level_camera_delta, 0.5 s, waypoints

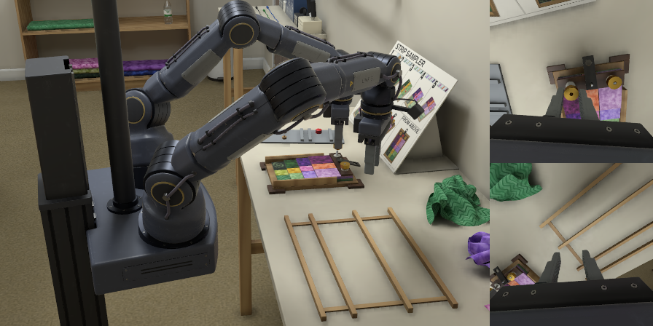R 280 613 1263, 0 100 0, -41 0 -91, 37. L 252 699 1586, 0 100 0, -13 0 -99, 25. Base. Camera 1629, -1 43 90, 100 1 0

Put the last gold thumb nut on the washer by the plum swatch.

R500500500 L500508502500500500494
